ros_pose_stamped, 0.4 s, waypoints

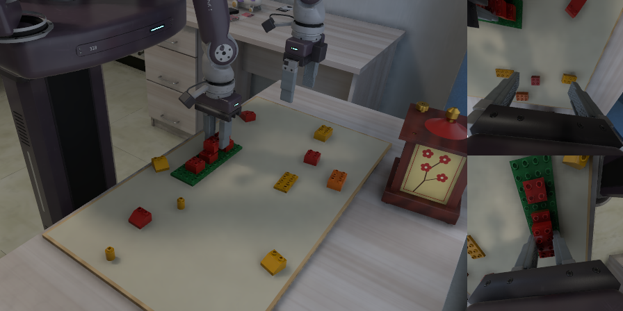R 298 101 55, 0 0 -100, -100 -1 0, 31. L 414 251 169, 0 0 -100, 0 100 0, 94. Base. Camera 791 -567 583, -46 69 -57, 81 58 5
right_pose: {position: {x: 0.2979, y: 0.1014, z: 0.0549}, orientation: {x: -0.711, y: 0.703, z: 0.000, w: 0.003}}
right_gripper: {position: 0.0310}
left_pose: {position: {x: 0.4138, y: 0.2514, z: 0.1689}, orientation: {x: 0.000, y: -1.000, z: 0.001, w: 0.001}}
left_gripper: {position: 0.0940}
base: {forward: 0.0000, left: 0.0000, turn_left: 0.000}

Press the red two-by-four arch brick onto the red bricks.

right_pose: {position: {x: 0.2975, y: 0.1013, z: 0.0483}, orientation: {x: -0.711, y: 0.703, z: 0.000, w: 0.003}}
right_gripper: {position: 0.0000}
left_pose: {position: {x: 0.4138, y: 0.2513, z: 0.1689}, orientation: {x: 0.000, y: -1.000, z: 0.000, w: 0.001}}
